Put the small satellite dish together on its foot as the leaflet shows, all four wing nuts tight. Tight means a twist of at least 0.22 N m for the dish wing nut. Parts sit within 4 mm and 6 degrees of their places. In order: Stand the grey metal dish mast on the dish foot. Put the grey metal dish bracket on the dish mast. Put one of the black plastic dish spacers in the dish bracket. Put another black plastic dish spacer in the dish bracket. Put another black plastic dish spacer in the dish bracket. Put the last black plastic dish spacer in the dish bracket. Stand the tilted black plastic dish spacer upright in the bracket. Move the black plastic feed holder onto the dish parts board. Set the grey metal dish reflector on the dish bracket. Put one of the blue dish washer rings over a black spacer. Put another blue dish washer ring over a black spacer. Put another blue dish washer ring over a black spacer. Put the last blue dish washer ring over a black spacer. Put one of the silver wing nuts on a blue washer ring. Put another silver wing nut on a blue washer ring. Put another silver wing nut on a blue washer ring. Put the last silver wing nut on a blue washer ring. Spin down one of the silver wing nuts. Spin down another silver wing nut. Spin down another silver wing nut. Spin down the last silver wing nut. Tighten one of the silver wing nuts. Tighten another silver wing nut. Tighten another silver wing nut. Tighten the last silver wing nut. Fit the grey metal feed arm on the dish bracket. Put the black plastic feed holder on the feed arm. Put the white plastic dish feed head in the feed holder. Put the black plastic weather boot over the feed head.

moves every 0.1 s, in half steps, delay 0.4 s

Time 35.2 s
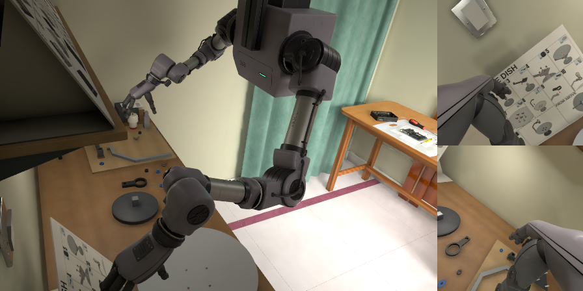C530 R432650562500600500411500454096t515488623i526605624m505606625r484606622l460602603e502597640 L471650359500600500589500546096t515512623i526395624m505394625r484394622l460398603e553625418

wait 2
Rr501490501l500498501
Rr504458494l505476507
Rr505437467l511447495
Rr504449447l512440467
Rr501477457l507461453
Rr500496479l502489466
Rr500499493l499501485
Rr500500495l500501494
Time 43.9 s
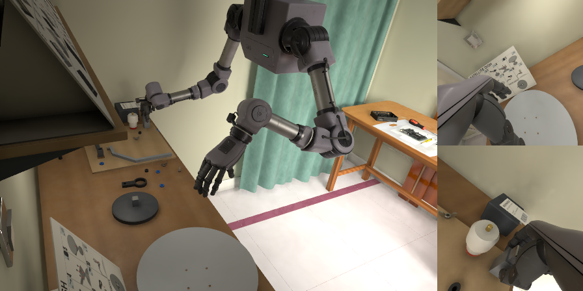C530 R420698649500600500454500589028t515524624i522567626m505567626r489540566l473537560e510638646 L510638436500600500578500563096t515512623i526395624m505394625r484394622l460398603e603619474

Rr500500497
Rt505539483i498479492m500481491r500500497l500500498
Rl500500498
Rt505538483r500500497l500500498
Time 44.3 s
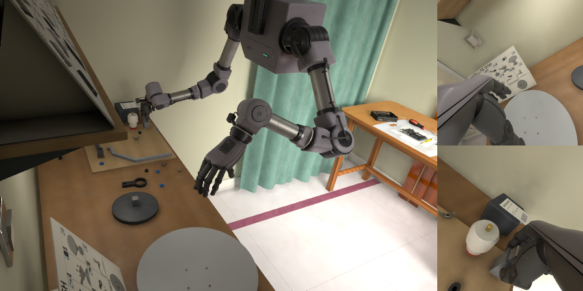C530 R420699649500600500454500589025t515526624i522565625m505565625r489540564l473537558e510638646 L510638436500600500578500563096t515512623i526395624m505394625r484394622l460398603e603619474

R498496499r500501497l500500498
R501472498500498500500
R503446493500492500500r500501497l500501498
R504440474500468500500
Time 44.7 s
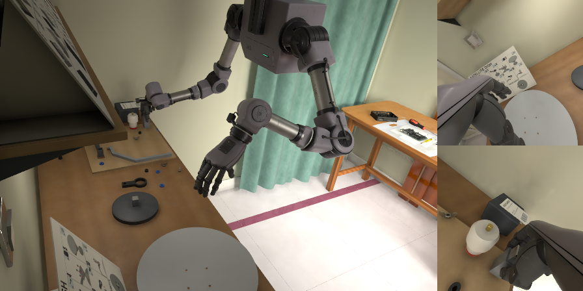C530 R420698649500600500454500589024t514526624i522565625m505565625r489540561l473537555e510638646 L510638436500600500578500563096t515512623i526395624m505394625r484394622l460398603e603619474

R503450448500444500500
R500466427498434499500r500501499l500501499
R492474418498430499500
R487482414498430499500
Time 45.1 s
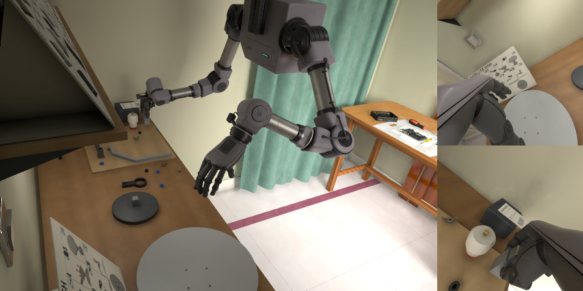C530 R420689646500600500445500583024t514527624i522565625m505565625r488541557l473538553e513638648 L510638436500600500578500563096t515512623i526395624m505394625r484394622l460398603e603619474

R487488410498428499500r500501500l500501499
R486490407498428499500
R488490408498428499500
R486490407498430499500
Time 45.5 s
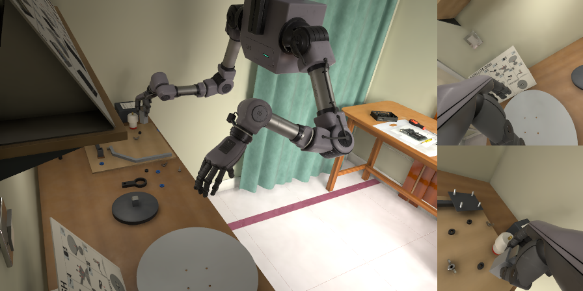C530 R419684630501600500411501546024t514527624i522565625m505565625r488542556l472539552e518640645 L510638436500600500578500563096t515512623i526395624m505394625r484394622l460398603e603619474

R484490406497428501500
R484490406497430501500
R486490405498428499500
R488490406498430499500
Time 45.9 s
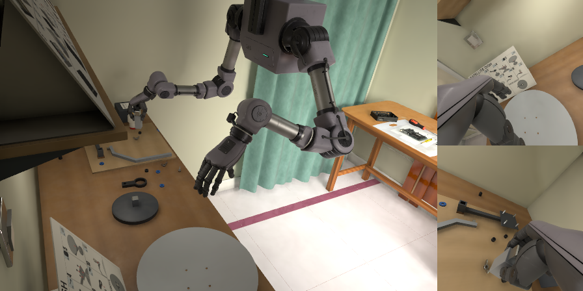C530 R417682612502600501400502500024t514527624i522565625m505565625r488543556l472540551e517641640 L510638436500600500578500563096t515512623i526395624m505394625r484394622l460398603e603620474

R488490406498428499500
R486490407498428499500
R485488409498430499500
R487488416498434499500
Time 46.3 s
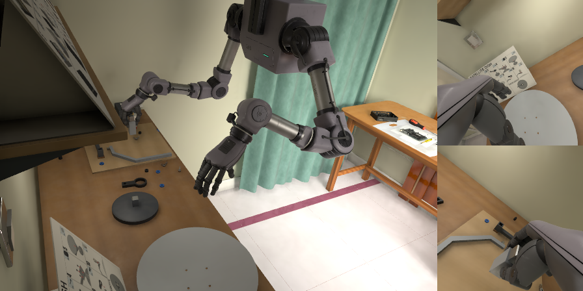C530 R413680592501600501414502450024t514527624i522565625m505565625r488543556l472540551e510640631 L510638436500600500578500563096t515512623i526395624m505394625r484394622l460398603e602620474

R489490421496438499500
R492492437496452499500
R493494455497466501500
R498496476500482500500
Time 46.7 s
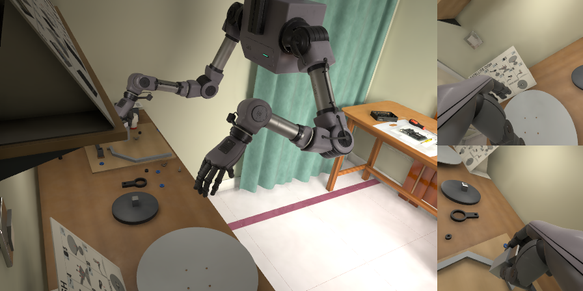C530 R410678570500600502457501410024t514527624i522565625m505565625r488543556l472540551e494634617 L510638436500600500578500563096t515512623i526395624m505394625r484394622l460398603e602620474

R500498494500494500500
hold
R499500502
B500500501
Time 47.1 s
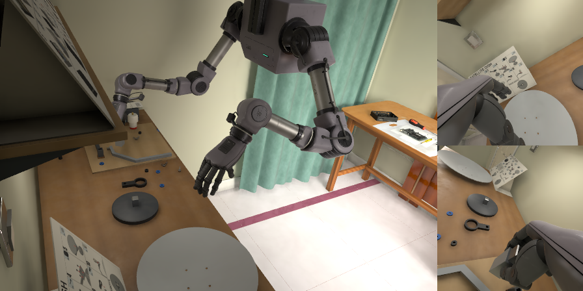C530 R409677561500600500481500402024t514527624i522565625m505565625r488543556l472540551e487629610 L510638436500600500578500563096t515512623i526395624m505394625r484394622l460398603e602620474

B500500508
B500500520
B500500535
B500500547
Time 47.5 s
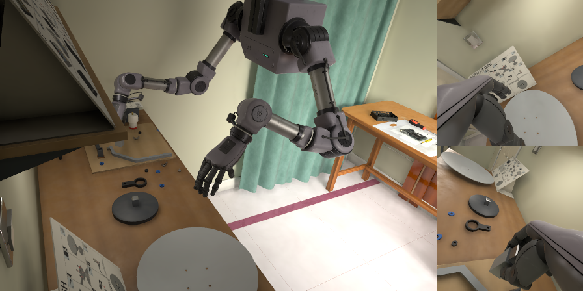C530 R409677560500600500482500402024t514527624i522565625m505565625r488543556l472540551e486629610 L510638436500600500578500563096t515512623i526395624m505394625r484394622l460398603e603619474

B500500559
B500500567
B500500573
B500500573
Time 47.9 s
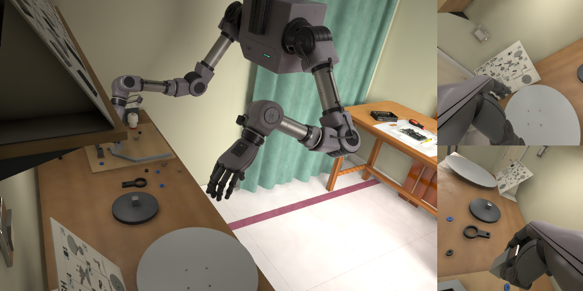C530 R411677549500600500490500401024t514527624i522565625m505565625r488543556l472540551e485629605 L521638433500600500573500569096t515512623i526395624m505394625r484394622l460398603e609619476

B499500573
B499500567
B500500561
B500500550
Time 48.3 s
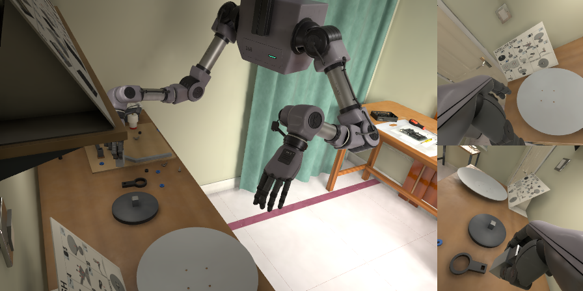C530 R421677518500600500510500401024t514527624i522565625m505565625r488543556l472540551e482629590 L553637427500600500557500582096t515512623i526395624m505394625r484394622l460398603e628619487

B500500537
B500500524
B500500510
hold
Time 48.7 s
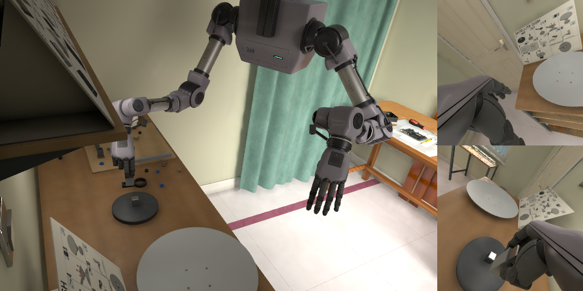C530 R437677492500600500529500404024t514527624i522565625m505565625r488543556l472540551e482629572 L584638428500600500540500592096t515512623i526395624m505394625r484394622l460398603e647619502

hold
hold
hold
R497516503t507538483m500481492
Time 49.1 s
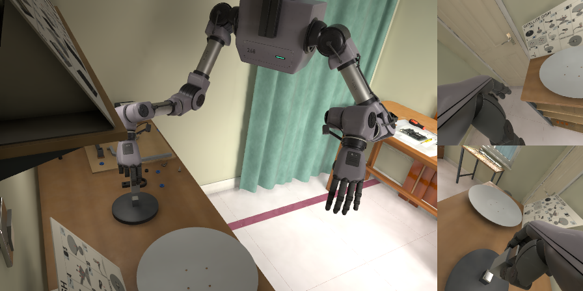C530 R442677484500600500535500406024t514527624i522565625m505565625r488543556l472540551e484629566 L593637430500600500535500594096t515512623i526395624m505394625r484394622l460398603e653619509

R496530505500502500500
R497532507
R498526506500502500500
R499514504
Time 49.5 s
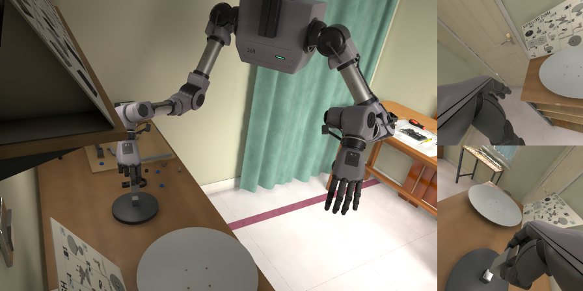C530 R442677484500600500535500406024t514527624i522565625m505565625r488543556l472540551e483629566 L593638430500600500535500594096t515512623i526395624m505394625r484394622l460398603e653619509

hold
R500500500
hold
Rt504538483
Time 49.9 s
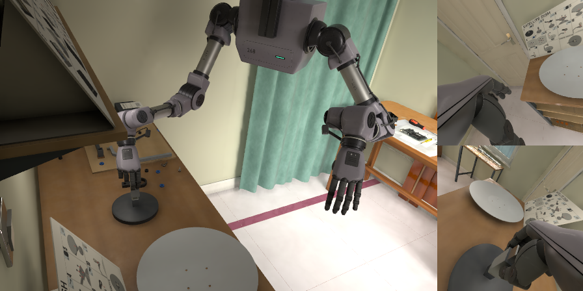C530 R441684486500600500533500406024t516526624i522565625m505564625r488543556l472540551e483629567 L593638430500600500535500594096t515512623i526395624m505394625r484394622l460398603e653619509

R499502497500496500500
R499506497499490502500
R501508498
R500508500
R500508500
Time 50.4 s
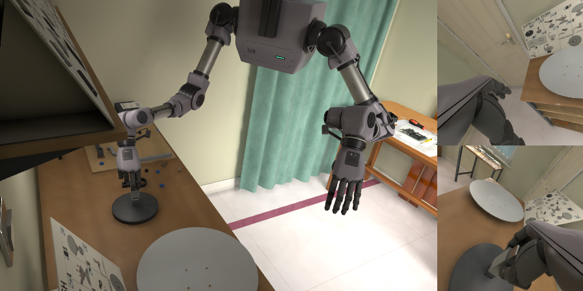C530 R441684486500600500534500406024t516526624i522565625m505564625r488543556l472540551e483629568 L593638430500600500535500594096t515512623i526395624m505394625r484394622l460398603e653619509

R498506499
R498508499
R500510500
R500510500
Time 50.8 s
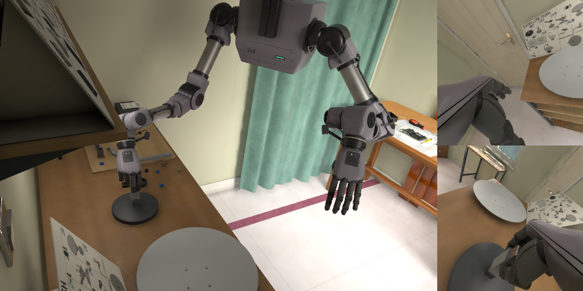C530 R441686486499600500538500407024t516526624i522565625m505565625r488543556l472540551e483628566 L593638430500600500535500594096t515512623i526395624m505394625r484394622l460398603e653619509

R500510500
R498508499
R498508499t503538483
R500508500
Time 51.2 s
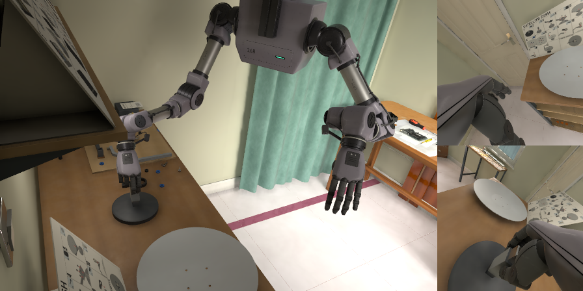C530 R441688486499600500538500407024t516526624i522565625m505565625r488543556l472540551e482628566 L593638430500600500535500594096t515512623i526395624m505394625r484394622l460398603e653619509

R500508500
R499510502
R500510500
R498512499
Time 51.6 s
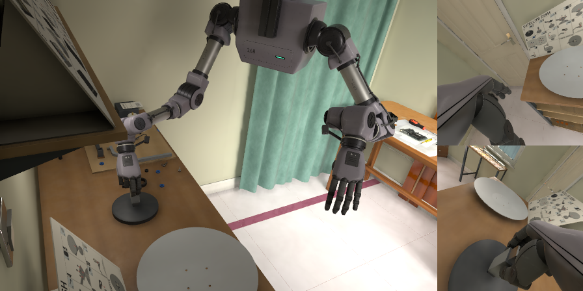C530 R441690486499600500537500407024t515526624i522565625m505565625r488543556l472540551e482628566 L593638430500600500535500594096t515512623i526395624m505394625r484394622l460398603e653619509

R498514499
R497512501
R497512501
R497512501
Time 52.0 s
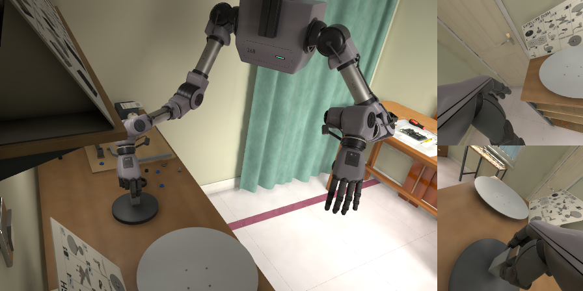C530 R441692486499600500537500407024t515526624i522565625m505565625r488543556l472540551e482628566 L593638430500600500535500594096t515512623i526395624m505394625r484394622l460398603e653619509

R498510499
R498508499
hold
hold
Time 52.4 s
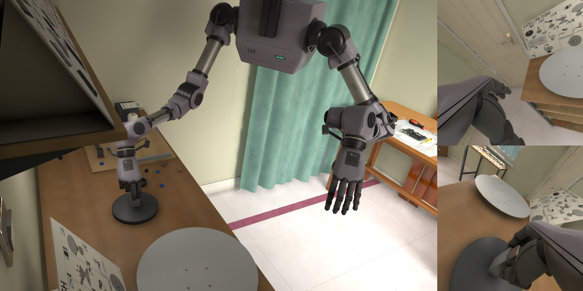C530 R441695486499600500537500407024t515526624i522565625m505565625r488543556l472540551e482627565 L593638430500600500535500594096t515512623i526395624m505394625r484394622l460398603e653619509

R498498499
hold
hold
hold
R498498499
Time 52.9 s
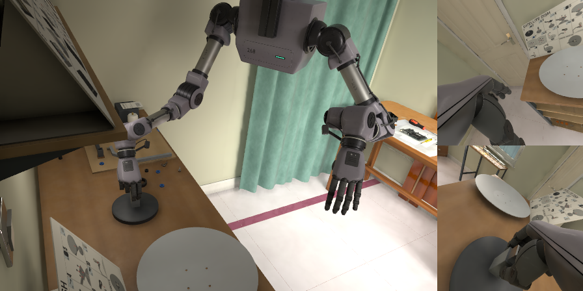C530 R441695486499600500537500407024t516526624i522565625m505565625r488543556l472540551e482627565 L593638430500600500535500594096t515512623i526395624m505394625r484394622l460398603e653619509

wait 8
R498500499t501522493i499488496m500490496
Rt500502500i500499500m500499500
Rt500499500i500501500m500501500
hold
Rt500500499i500501500m500501500
R500500500
Rt500497500i500504500m500504500
Rt499494500i501508500m500508500r500498504l500499504
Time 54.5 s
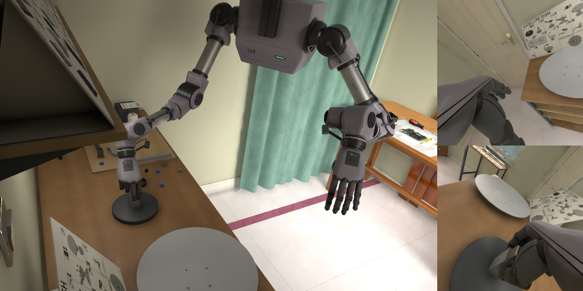C530 R441695486499600500537500407027t516524624i522566626m505566626r488543556l472540551e482627565 L593638430500600500535500594096t515512623i526395624m505394625r484394622l460398603e653619509

Rt499491501i501510500m500510500r500499505l501498505
Rt499491500i501510500m500511500r500499505l501498506
Rr500499505l500499504
Rt500497500r500499505l500500503
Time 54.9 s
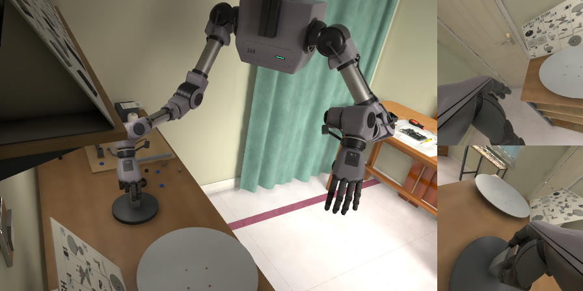C530 R441695486499600500537500407032t516522624i522569626m505569625r488543556l472540551e482627565 L593638430500600500535500594096t515512623i526395624m505394625r484394622l460398603e653619509

Rr500499504l500500502
Ri500501500
R500488500
R500464500
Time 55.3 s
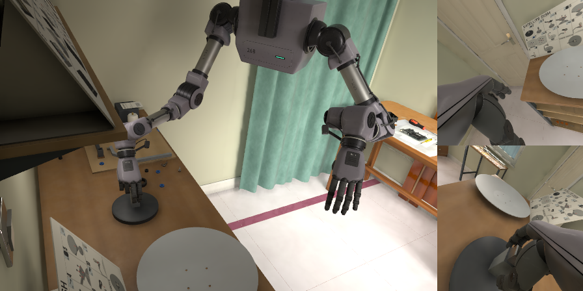C530 R441695486499600500538500407053t515513624i524580626m505581626r489541564l473538558e482627565 L593638430500600500535500594096t515512623i526395624m505394625r484394622l460398603e653619509

R497438503500502500500
R489420513498508499500
R472420534497518497500t500502500i500499500m500499500
R450442565497530497500t501507499i500497499m500497499r500500499
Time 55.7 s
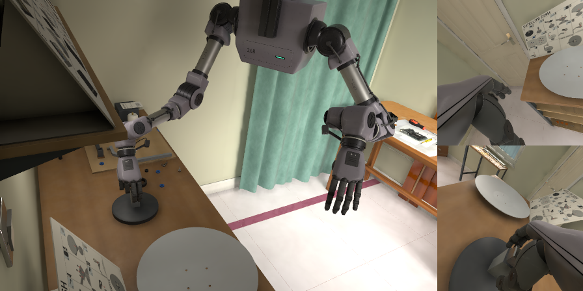C530 R441693486499600500538500407054t515512624i524581626m505581626r489540566l473538559e482627565 L593638430500600500535500594096t515512623i526395624m505394625r484394622l460398603e653619509

R435466589499538497500t500503500i500497500m500497500r500500501
R428484601501542498500t500507500i500496500m500496500r500500499
R428496606503540499500t500500501i500499500m500499500r500500501
R429502604502538501500t500499500i500499500m500499500
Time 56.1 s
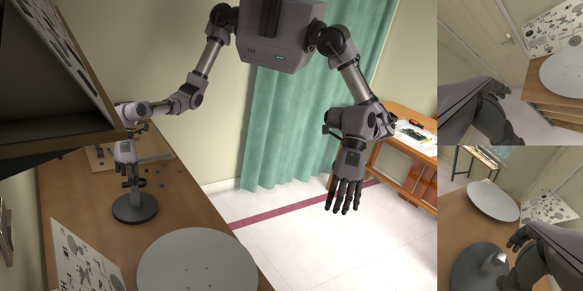C530 R435676493499600498525498403051t515514624i524580625m505580625r489540566l473538559e481632576 L593637429500600500535500594096t515512623i526395624m505394625r484394622l460398603e653619509

R428506606502538501500t500499500i500499500m500499500
R429506604502538501500
R429508604500538500500i500500501m500499500
R432510601500536500500t500505500i500498500m500498500r500500499
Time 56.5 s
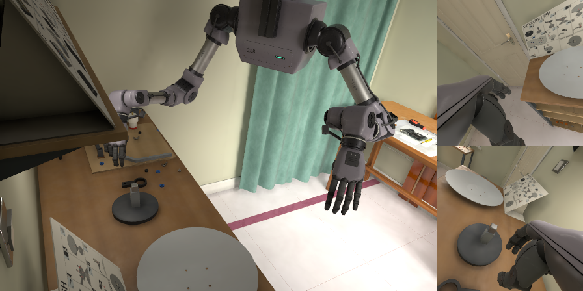C530 R422674512500600499499499400044t515518625i523577625m505577625r489540566l473538559e475634593 L593637429500600500535500594096t515512623i526395624m505394625r484394622l460398603e653619509

R432512601500536500500t500501500i500499500m500499500
R434512597500536500500t500504499i500496499m500498499
R431512598502536501500t500509498i500494499m500495499r500500498l500500498
R430512602502536501500t500499500i500499500m500500501r500500501l500500501
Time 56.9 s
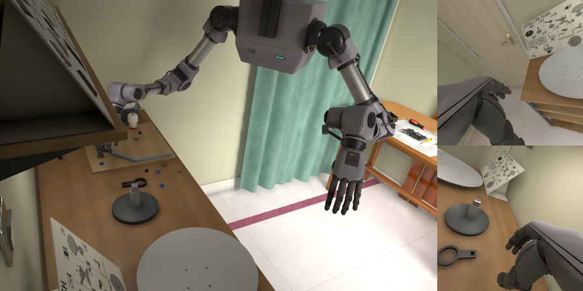C530 R407675535499600500471499404044t515518624i523577626m505576625r489540566l473538559e467629617 L593637429500600500535500594096t515512623i526395624m505394625r484394622l460398603e653619509

R432512603500536500500t500505500i500498500m500498500r500499500l500500499
R435512604499536502500t500496501i500502500m500501500r500500501l500500501
R438512603499536502500i500501500
R437512606500538500500
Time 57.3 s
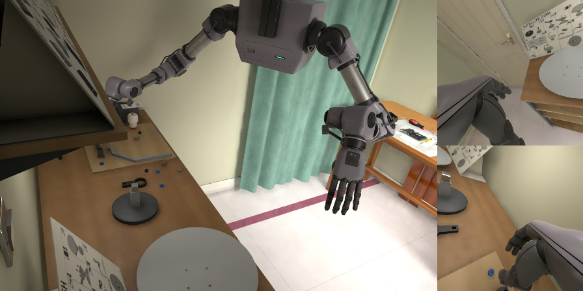C530 R393678557500600500446500416033t515524623i523572625m505572624r489540565l473538558e460618635 L593638430500600500535500594096t515512623i526395624m505394625r484394622l460398603e653619509

R439518601500538500500
R445534590499538502500
R459550570501530503500
R481554533502516501500
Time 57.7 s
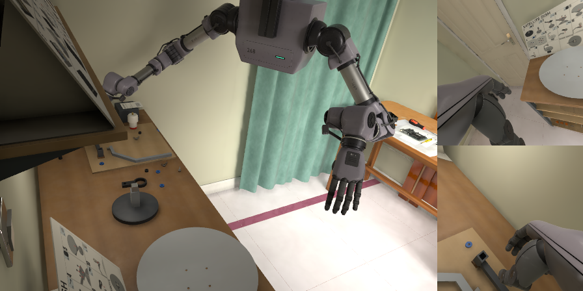C530 R379680579500600500425500433036t515522624i523573625m505573625r489540566l473538559e456607646 L593638430500600500535500594096t515512623i526395624m505394625r484394622l460398603e653619509

R495544509
R501524498
R501508498
hold
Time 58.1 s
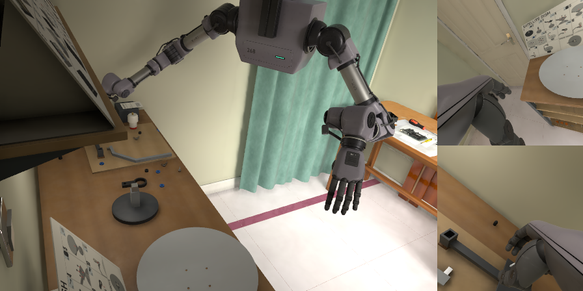C530 R368688597499600500412499453037t515521624i523573625m505573625r489540566l473538559e456607646 L593638430500600500535500594096t515512623i526395624m505394625r484394622l460398603e653619509

hold
hold
R500518500
R500538500
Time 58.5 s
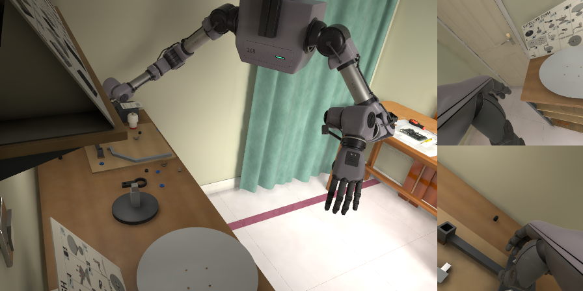C530 R368692597499600500411499454037t515521624i523573625m505573625r489540566l473538559e457612641 L593638430500600500535500594096t515512623i526395624m505394625r484394622l460398603e653619509

R501548498
R498546499
R498540499
R501534498
R501520498
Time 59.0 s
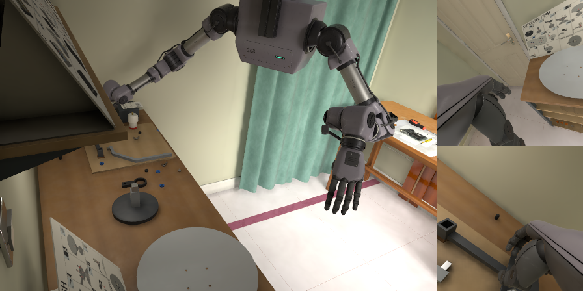C530 R368698597500600500411500454037t515521624i523573625m505573625r489540566l473538559e458616636 L593638430500600500535500594096t515512623i526395624m505394625r484394622l460398603e653620509

hold
hold
Rt500501500i500499500m500499500
Rt500505500i500496500m500496500
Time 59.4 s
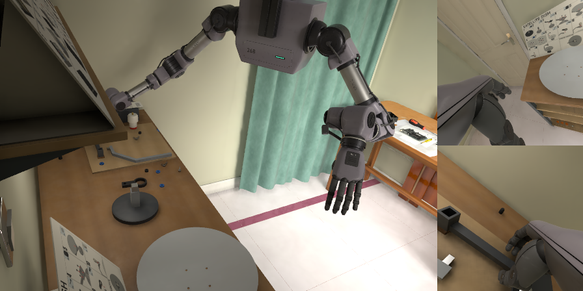C530 R368705597499600500411499454037t515521624i523573625m505573625r489540566l473538559e458619629 L593638430500600500535500594096t515512623i526395624m505394625r484394622l460398603e653620509

hold
Rt500504500i500496500m500496500
Rt500504500i500496500m500496500
Ri500496500m500496500
Rt500504500i500496500m500496500
